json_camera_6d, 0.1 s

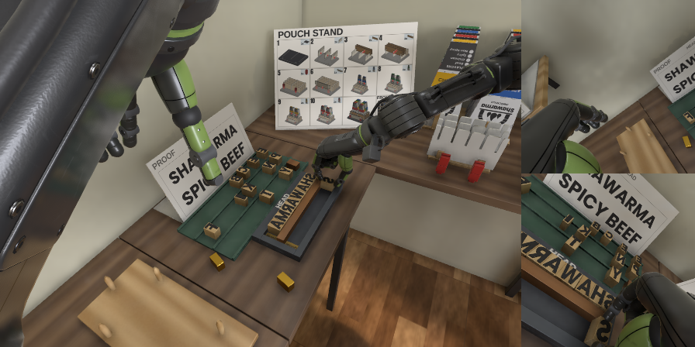R 161 13 708, 0 74 67, -85 -35 39, 14, tips 15 26 124, 15 66 125, 6 45 63, -10 43 56, -22 42 51. L -92 -18 284, 7 77 64, 85 29 -44, 96, tips 15 12 123, 21 -106 124, 4 -106 125, -13 -107 122, -28 -104 102. Base. Camera 514, -7 -77 -64
{"right": {"position": [0.161, 0.013, 0.708], "rotation": [-0.527, 0.572, -0.629, -0.850, -0.353, 0.390], "gripper": 0.014, "thumb": [0.015, 0.026, 0.124], "index": [0.015, 0.066, 0.125], "middle": [0.006, 0.045, 0.063], "ring": [-0.010, 0.043, 0.056], "little": [-0.022, 0.042, 0.051]}, "left": {"position": [-0.092, -0.018, 0.284], "rotation": [0.524, -0.571, 0.632, 0.849, 0.291, -0.441], "gripper": 0.096, "thumb": [0.015, 0.012, 0.123], "index": [0.021, -0.106, 0.124], "middle": [0.004, -0.106, 0.125], "ring": [-0.013, -0.107, 0.122], "little": [-0.028, -0.104, 0.102]}, "base": [0.000, 0.000, 0.000]}

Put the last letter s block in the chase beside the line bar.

{"right": {"position": [0.162, 0.014, 0.709], "rotation": [-0.526, 0.572, -0.629, -0.850, -0.355, 0.389], "gripper": 0.000, "thumb": [0.017, 0.043, 0.119], "index": [0.018, 0.051, 0.120], "middle": [0.006, 0.045, 0.063], "ring": [-0.010, 0.043, 0.056], "little": [-0.022, 0.042, 0.051]}, "left": {"position": [-0.092, -0.018, 0.284], "rotation": [0.524, -0.572, 0.631, 0.849, 0.291, -0.441], "gripper": 0.096, "thumb": [0.015, 0.012, 0.123], "index": [0.021, -0.106, 0.124], "middle": [0.004, -0.106, 0.125], "ring": [-0.013, -0.107, 0.122], "little": [-0.028, -0.104, 0.102]}, "base": [0.000, 0.000, 0.000]}
